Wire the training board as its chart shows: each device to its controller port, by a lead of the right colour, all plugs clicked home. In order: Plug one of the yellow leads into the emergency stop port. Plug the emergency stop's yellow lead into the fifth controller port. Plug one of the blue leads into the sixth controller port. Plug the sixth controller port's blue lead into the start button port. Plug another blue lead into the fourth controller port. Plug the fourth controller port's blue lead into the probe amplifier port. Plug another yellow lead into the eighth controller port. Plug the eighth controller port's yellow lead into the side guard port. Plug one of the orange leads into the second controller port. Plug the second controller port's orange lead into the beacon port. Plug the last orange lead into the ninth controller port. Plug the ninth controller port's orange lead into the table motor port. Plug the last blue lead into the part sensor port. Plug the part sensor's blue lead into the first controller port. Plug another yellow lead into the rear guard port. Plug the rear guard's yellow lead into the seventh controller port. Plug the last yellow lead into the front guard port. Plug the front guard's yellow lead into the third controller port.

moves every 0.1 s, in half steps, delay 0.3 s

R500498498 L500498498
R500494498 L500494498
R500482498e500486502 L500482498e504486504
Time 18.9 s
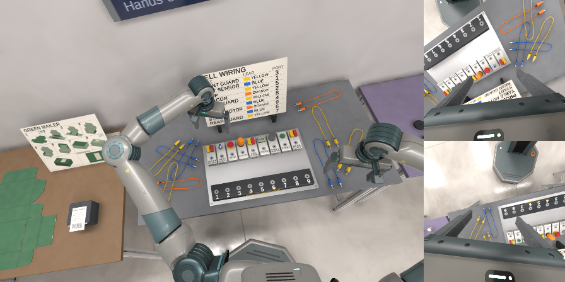C562 R584716317500600500403500525128e653661270 L464721377500600500403500525128e395666328

R500466498e500470502 L500466498e504468502
R500448496e498454502 L500446496e504452502
R500438496e498448502 L500438496e506448502
R500440496e498450502 L500438496e506448504
R500446498e498452504 L500444498e506450504
R500450498e500454504 L500450498e504452504
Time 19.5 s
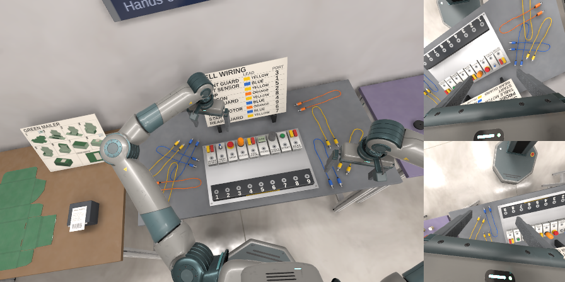C562 R584711317500600500403500525128e653657270 L464717378500600500403500525128e395662328

R500448498e500452504 L500448498e504450504
R500444498e500448504 L500444498e504448504
R500444496e500446502 L500442496e504446502
R500446496e500448502 L500444496e504448502
R500454496e500454502 L500454496e504452504
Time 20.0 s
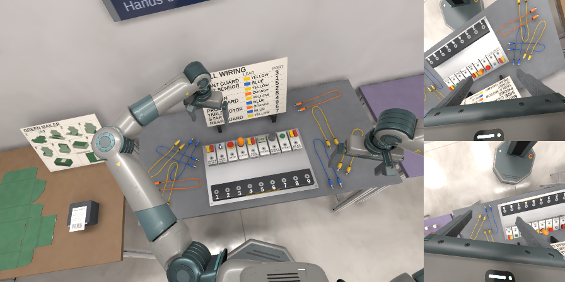C562 R584699317500600500403500525128e653646270 L464705378500600500403500525128e395650328

R500470498e502466504 L500470498e504464504
hold
hold
hold
hold
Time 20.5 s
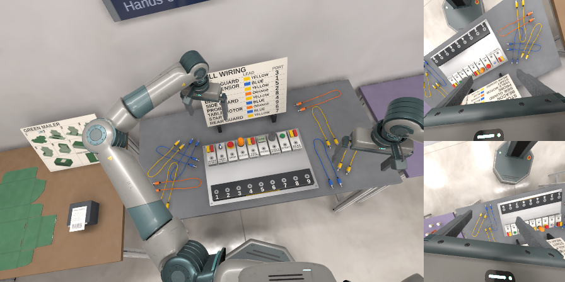C562 R584689317500600500403500525128e653635269 L464694377500600500403500525128e395640328

hold
B501500501
B506497510
B515492526
B525488543
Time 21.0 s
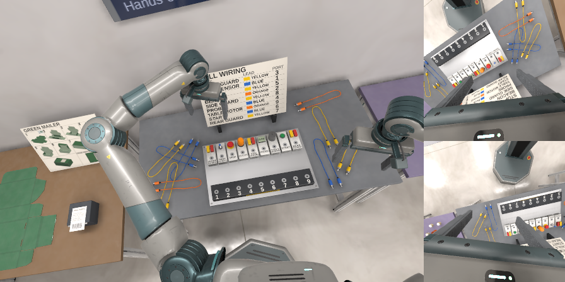C562 R584689317500600500403500525128e653634270 L464694377500600500403500525128e395639328

B533485556
B539482565
B542481570
B541481570
B537483564
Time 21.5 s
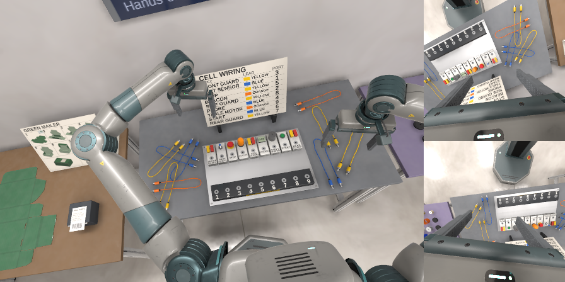C562 R577689336500600500401500511128e652634293 L450694380500600500401500512128e390639324

B531486553
B522490538
B511495521
hold
hold
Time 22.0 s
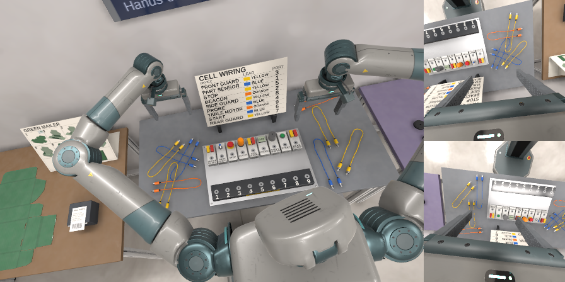C562 R560689366500600500401500489128e643634342 L426694381500600500401500490128e379639311

hold
hold
hold
hold
hold
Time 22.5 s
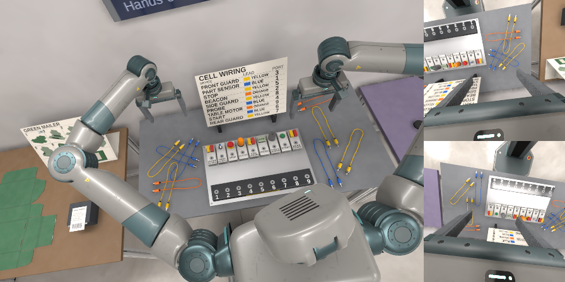C562 R558688367500600500401500487128e640634349 L423693378500600500401500487128e378639308

hold
hold
hold
hold
hold
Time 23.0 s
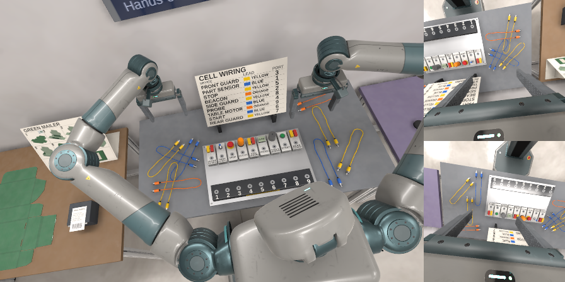C562 R558689368500600500401500487128e640634349 L423694379500600500401500487128e378639309

E490502
E468506
E444510
E432512
E443510
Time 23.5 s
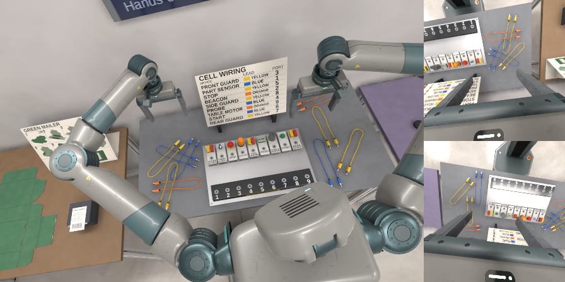C562 R558689368500600500401500487128e640634349 L423694380500600500401500487128e378639309

hold
hold
hold
hold
hold
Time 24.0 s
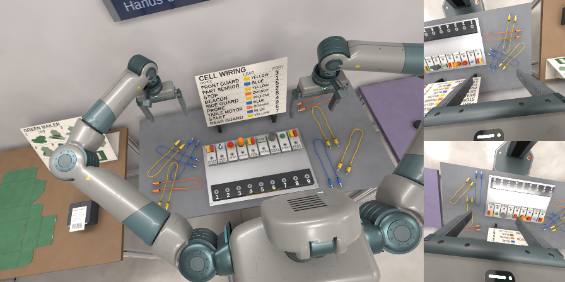C562 R558689368500600500401500487128e640634349 L423694380500600500401500487128e378639309

hold
R504498499500500500460 L500500498500500500460
R514502504500502500460 L496512498500500500460
R527508511500504500460 L493526495502496498460
R546514522500518502460 L485548494505482495460
R561518530499534504460 L480564495509468489460
R570522535499554508470 L476574495514450484467
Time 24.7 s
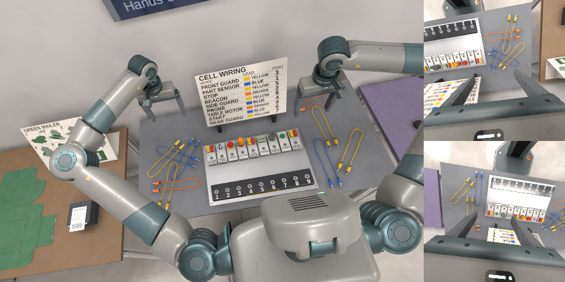C562 R558689368500600500401500487088e640634349 L423694380500600500401500487099e378639309

R572522537497568508500e557528463 L476576495517438478500
R572522537497576510500e556524459 L477576493518430472500
R572522537495578507500 L476576495516428470500
R572522537495578509500 L476576495514428466500
R572522537493578509500 L476576497512430465500e463550425
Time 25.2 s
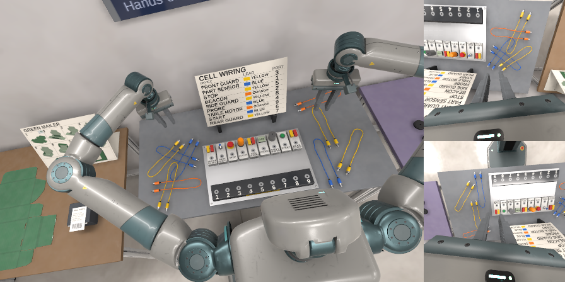C562 R570693375496600499401496515026e650640343 L419708379507599508408510463027e370648301

R572524537491580509500 L476576497511432461500
R572524537491578507500 L476576495507432459500
R574522538489578507500 L474576495506434456500
R574522538489578507500e528518471 L474576495504436454500
R574522538487578508500 L474576495502438452500
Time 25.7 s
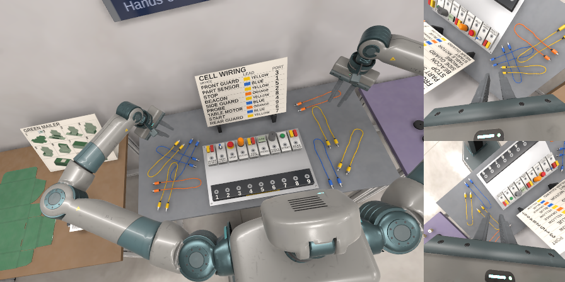C562 R585698383488599498426493567026e661646335 L414725379522594525444534425027e361660285

R572522537487578508500 L474576495500438450500
R572524537485576506500 L474576495497440447500
R574524538483576506500 L474576495495442445500
R574524540483576506500 L474576497493444445500
R574524540481576506500 L474576495493448443500
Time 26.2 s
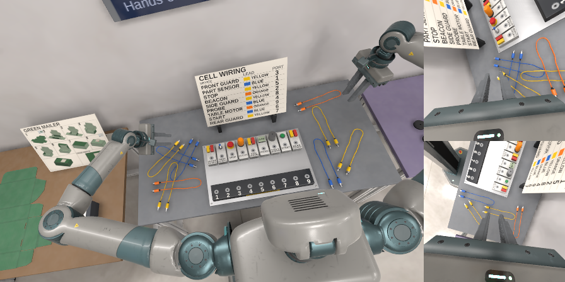C562 R601703392481598497476498597026e667650329 L409741378537583541498545411027e357670270

R572526537481576506500e502508500 L476572495493452445500
R570530537481572506500e499508504 L478568497492458449500
R558542534485560506500e499510504 L480562499490462450500
R545556528489544505500 L485564504490466452500
R524558517494524501500 L496568514491472459500
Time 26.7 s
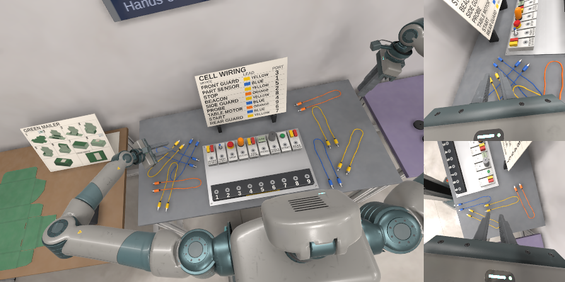C562 R616709401475597496531512594026e669654327 L404758377549568555550530419027e356677264

R507548509 L507568523494478467500
R498530502 L515556526497486479500
R496516498 L517538524
R499506496 L516518518
L511508509
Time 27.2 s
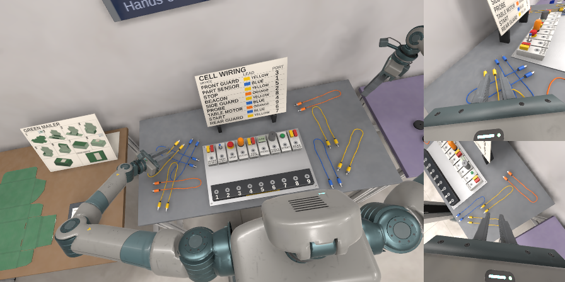C562 R625719406470595496558521579026e669657327 L401773379555555563573504432027e358688266

L506502503
L502500500
hold
hold
hold
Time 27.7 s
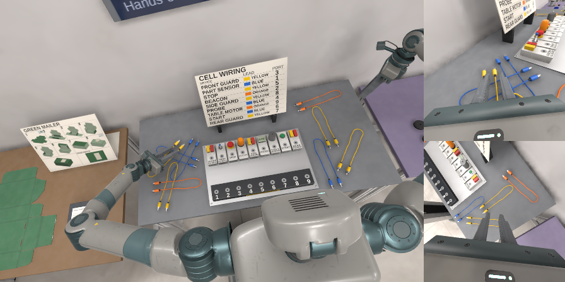C562 R624722406471596496558521579026e670658327 L404778383556553564576500435027e360693270

hold
R501496496 L501496496
hold
L501496496
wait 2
L511508509
L521520523
L534530535e517528553
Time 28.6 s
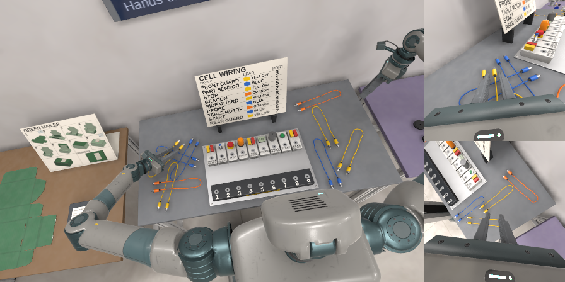C562 R624721406471596496557521579026e670658327 L404778383556553564576500435027e360693270

R500498498 L537532539
L532528534
L523522525
L514516514
hold
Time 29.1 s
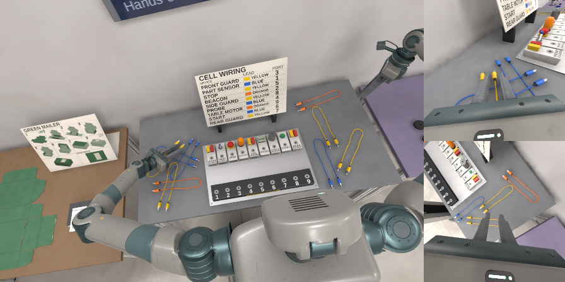C562 R624721406471596496558521579026e670658327 L409783389556553564575500434027e362697276

L504504501
hold
hold
L500502500500502500473
hold
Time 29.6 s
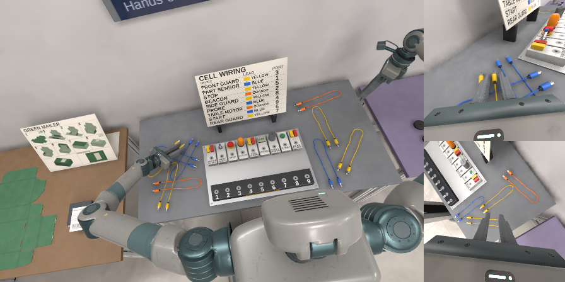C562 R624721406471596496557520579026e670658327 L412786392556553564576500435027e364700280

hold
hold
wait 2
L502484498
L500464498
L500424500
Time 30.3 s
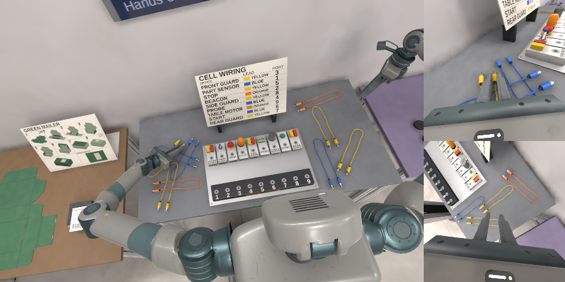C562 R624721406471596496557521579026e670658327 L412786392556552564575500434014e364700280

L500392498498500500500
L500362498493496495500e478412483
L501348496487494490500e479414473
L499354496478490485500e485424478
L498364498468486480500e490432485
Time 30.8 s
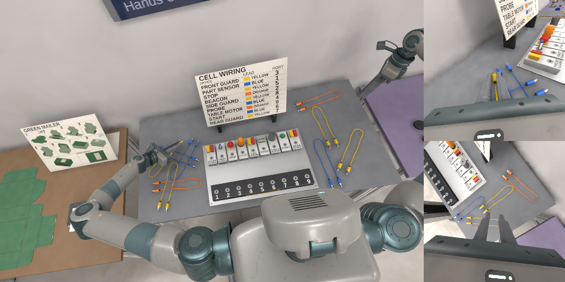C562 R624721406471596496557521579026e670658327 L412773392556553564575500434014e362693279

L498372498461484477500e494434497
L498374498457480474500e497436506
Re498498504 L496372498455478474500e501438508
L496370498453476476500e504438513
L494368497453474476500
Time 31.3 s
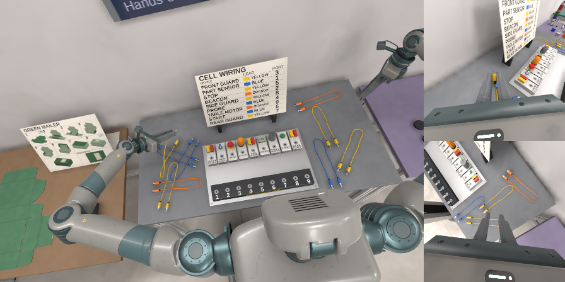C562 R624721406471596496558521579026e670658327 L411744392557558558580478444014e358676274

L494366497452474478500
L492364497452472478500
L488366496452472480500
L478368497452472482500e519434539
L474380497452472482500e522434545
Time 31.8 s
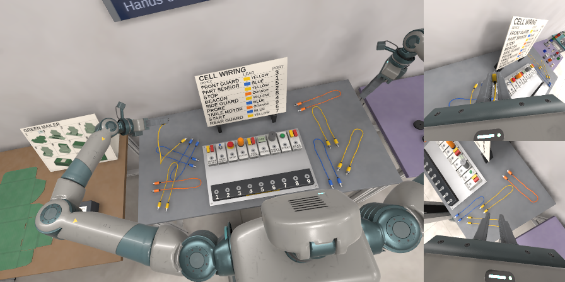C562 R624721406471596496557521579026e670658327 L410716392558566547581449472014e358663275

L491432491452470484500e520450537
L518494482452468484500e514470530
L551550476449468485500
L572574475449466487500
L588584473451466490500
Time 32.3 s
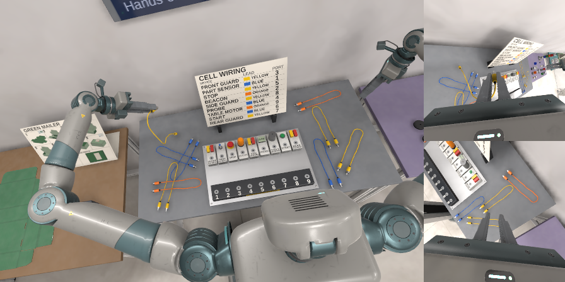C562 R624721406471596496557521579026e670658327 L407693391559573535575435510014e362651281

L594584474451466492500
L596584472453466492500
L596580472450464494500e523502557
L598578472452464496500
L600576472452464496500
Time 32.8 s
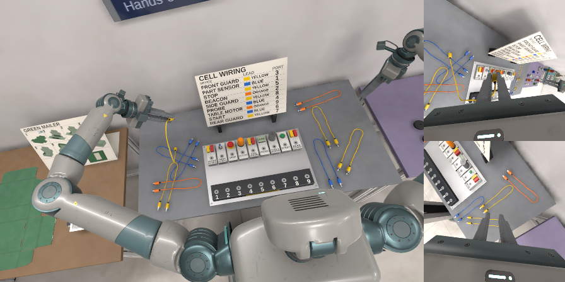C562 R624721406471596496557521579026e670658327 L423709386558579522562440551014e364648287

L603574471454464498500e533508571
L606570471454462500500e539508576
L609564470453462502500e546498579
L611562470453462502500e552502583
L613564470457464505500e558508586
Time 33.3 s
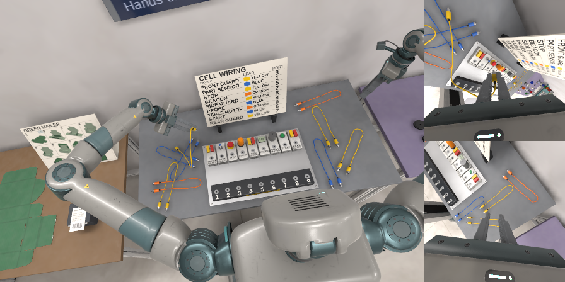C562 R624721406471596496557521579026e670658327 L444726381556582508542463583014e369648299

L613574470461466505500
L602598473471476504500
L588620475482484502500
L563628482
L542616489498496500500
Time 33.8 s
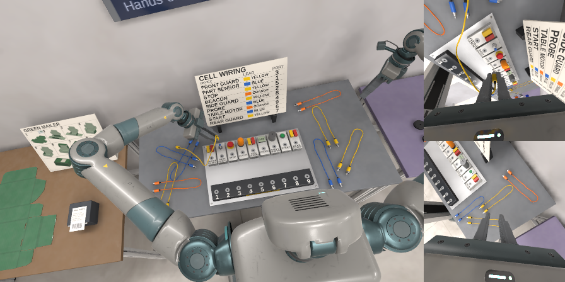C562 R624721406471596496557521579026e670658327 L468741375553585495518494598014e380649316

L519590492
L509560495
L502534496
L500518498e501526504
Le500520502
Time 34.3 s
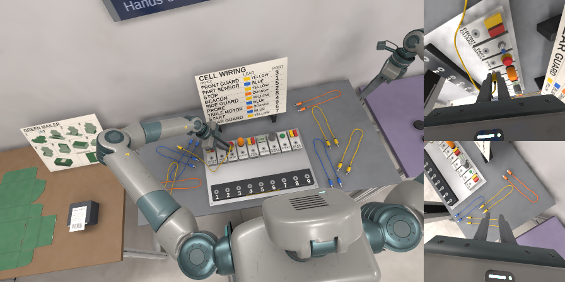C562 R624721406471596496557521579026e670658327 L480766372552585493513500599014e390660330

L498502498
hold
hold
hold
hold
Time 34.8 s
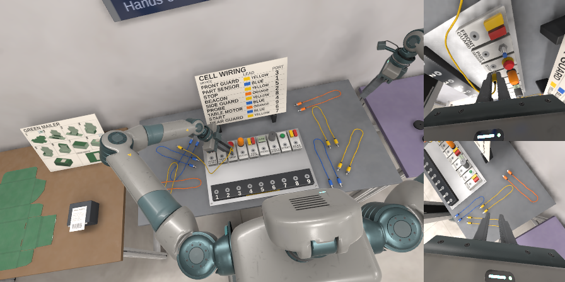C562 R624721406471596496557521579026e670658327 L480769372552585493513500599014e391664331

hold
hold
L496500498
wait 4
L498504498
L496510498
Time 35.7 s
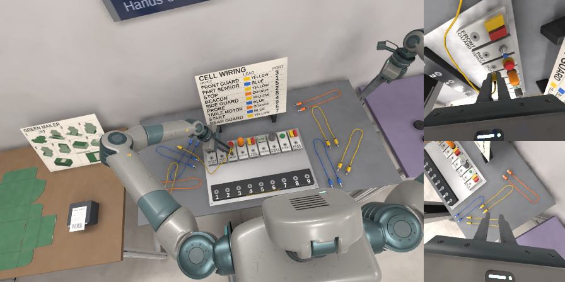C562 R624721406471596496557521579026e670658327 L480769372552585493513500599014e391664330

L496516498
L496518498
L498520498
L498524498
L498528498
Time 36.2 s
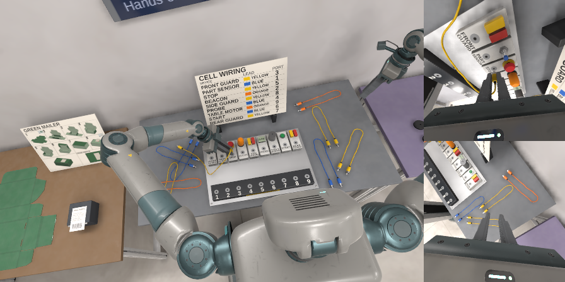C562 R624721406471596496557521579026e670658327 L479771372552585493513500599014e391665330

L498530498
L498526498
hold
hold
hold
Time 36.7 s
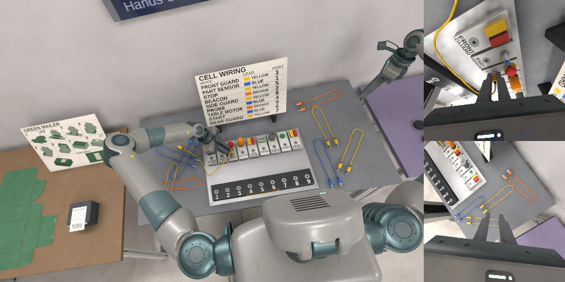C562 R624721406471596496557520579026e670658327 L479775372553585493513500599014e391669331

hold
hold
hold
hold
hold
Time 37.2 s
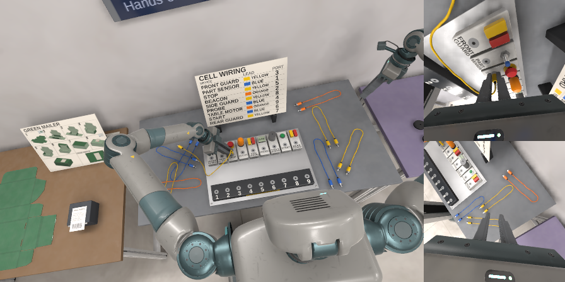C562 R624721406471596496557521579026e670658327 L479776372553584493513500599014e391670331

hold
hold
hold
hold
hold
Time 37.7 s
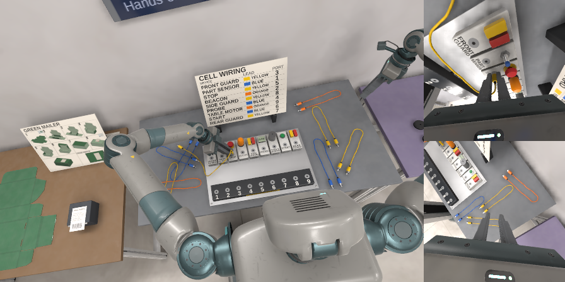C562 R624721406471596496557521579026e670658327 L479776372553584493513500599014e391670331

hold
hold
hold
L498506498
L498500498500500502510
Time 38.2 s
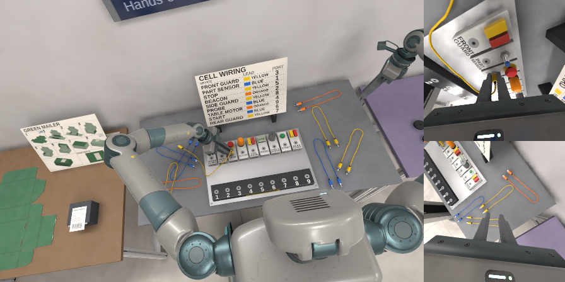C562 R624721406471596496557521579026e670658327 L479776372553584493513500599014e391670331

L498498498
hold
hold
hold
hold
L496496498
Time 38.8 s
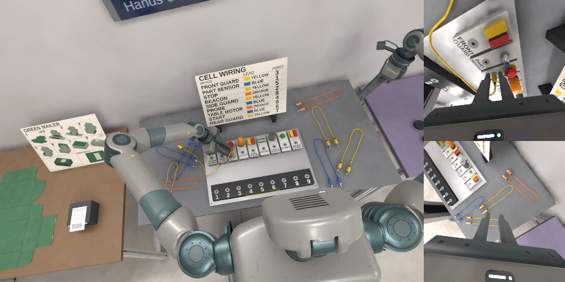C562 R624722406471596496557521579026e670658327 L479776372553585493513500599024e391669331

L492488499
L484472500
L474440501
L463408503
L457378503504504501500
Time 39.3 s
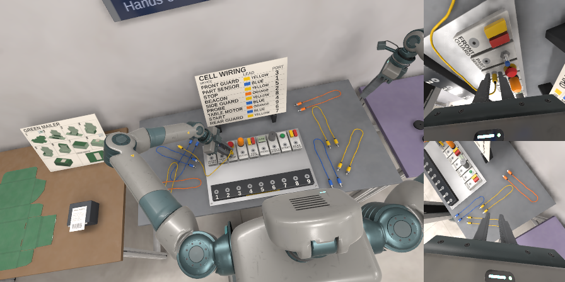C562 R624721406471596496557521579026e670658327 L479775372552585493513500599024e391668331

L459364503508510503503
L466378502519528506500
L474404501531546512500
L476432501540560517500
L473446503542566519500
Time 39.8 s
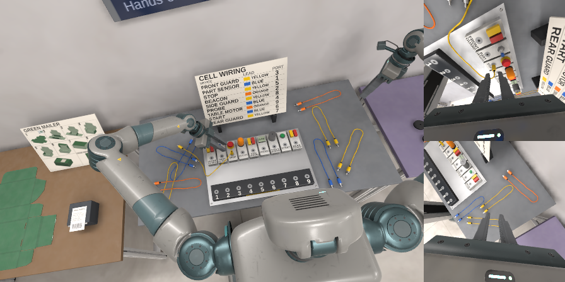C562 R624721406471596496557521579026e670658327 L472756373552585494515498599024e385657324

L465460506542568521500
L459472505540570521500e501474490
L453484508537572523500
L449494508533572524500
L449500508531572524500
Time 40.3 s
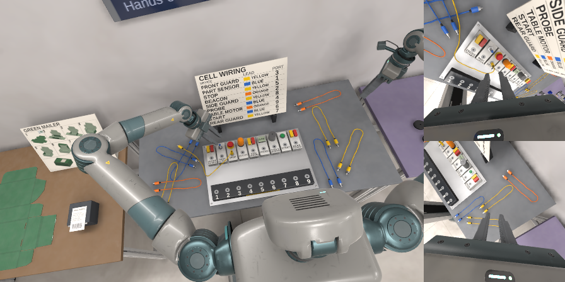C562 R624721406471596496557521579026e670658327 L466740374540592499554477581027e383647319

L449506508529572526500
L449510508527574528500
L446510509524574529500e500496500
L446512509523576529500e504492502
L449514508520576531500
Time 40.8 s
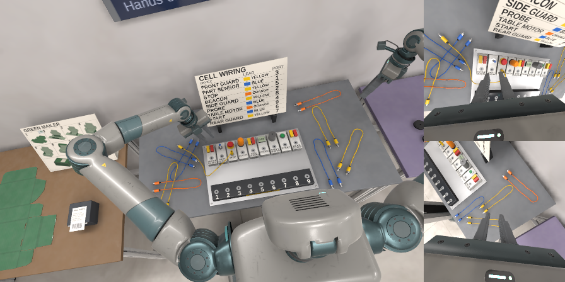C562 R624721406471596496557521579026e670658327 L456739376525597505590475535027e382644316

L449516508516576530500e499510504
L451518508514574532500e496524503
L449520508512574534500
L451522508510574535500
L453522506506574535500e503518510
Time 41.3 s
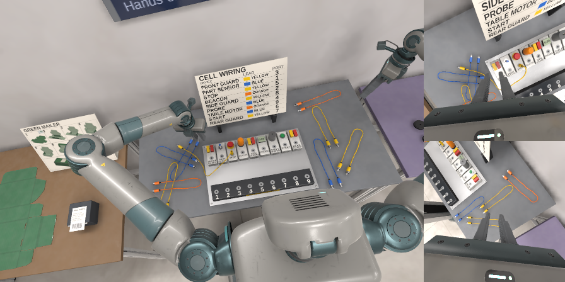C562 R624721406471596496557521579026e670658327 L445742378508599512597495477027e381643316

L455524506503574537500e501526510
L455528506501574536500e504524513
L455532506499574538500e502528512
L459532507495574540500e506528517
L461536505493572539500e508532519
